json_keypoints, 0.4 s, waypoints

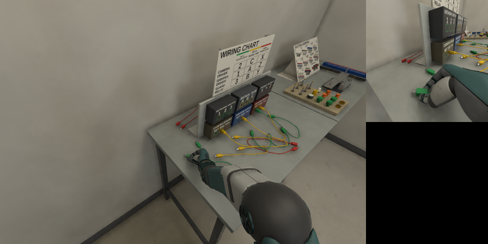R 276 679 14, -31 65 -69, 90 43 -1, 1, tips 15 35 124, 16 59 125, 6 44 68. Base. Head 60 41. Camera -18 246 708, 37 65 -66, 87 -50 0
{"arm": {"points": [313.4, 601.2, 97.2, 266.0, 674.3, 14.0, 285.3, 683.6, 13.9], "thumb": [14.8, 35.3, 124.1], "index": [15.7, 59.2, 125.1], "middle": [6.4, 44.2, 67.6]}, "base": [0.0, 0.0, 0.000], "head": [1.050, 0.723]}

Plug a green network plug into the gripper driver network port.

{"arm": {"points": [313.3, 601.2, 97.1, 259.1, 671.1, 14.0, 291.9, 686.7, 13.7], "thumb": [14.7, 24.3, 124.0], "index": [14.9, 68.2, 125.0], "middle": [6.4, 44.3, 69.7]}, "base": [-0.1, 0.0, 0.000], "head": [1.049, 0.723]}
